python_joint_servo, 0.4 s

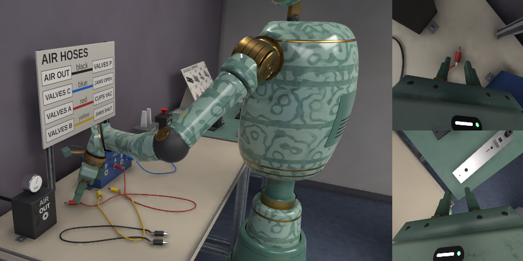R joints -20 66 5 128 71 -94 71, 338 -428 149, 30 -16 -94, -17 -98 11, 34. L joints 22 46 -27 79 54 -83 83, 476 485 36, 27 26 -93, 70 -71 0, 34. Torso joints 433. Base. Camera -381 1147 625, 52 -79 -32, -82 -56 6
right.servo_j([-0.348, 1.155, 0.079, 2.230, 1.239, -1.637, 1.246])
right.gripper.move(0.034)
left.servo_j([0.386, 0.807, -0.470, 1.385, 0.950, -1.443, 1.454])
left.gripper.move(0.034)
torso.move(0.433)
base.move(0.000, 0.000, 0.000)

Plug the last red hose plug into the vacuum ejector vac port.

left.servo_j([0.410, 0.769, -0.489, 1.278, 0.907, -1.355, 1.382])
